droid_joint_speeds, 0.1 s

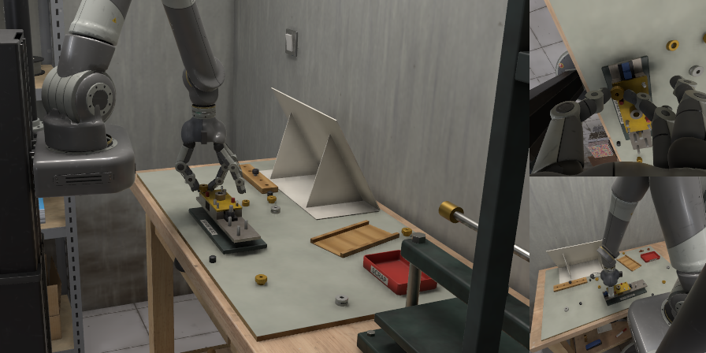R joints -40 21 -6 137 -1 26 33, 358 205 107, 0 0 -100, 99 -17 0, 20, tips 0 -24 176, 30 95 176, 0 20 177, -30 95 177. Torso joints 881. Base. Camera 54 -1498 707, 25 91 -32, 97 -25 3

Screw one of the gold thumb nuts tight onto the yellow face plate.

[-0.14, 0.01, -0.14, 0.00, 0.14, 0.01, 0.47, 0.97, 0.000, 0.000, 0.000, 0.000, 0.000, 0.000, 0.000, 0.000, 0.000, 0.000, 0.000, 0.000, 0.000, 0.000, 0.000, 0.00]
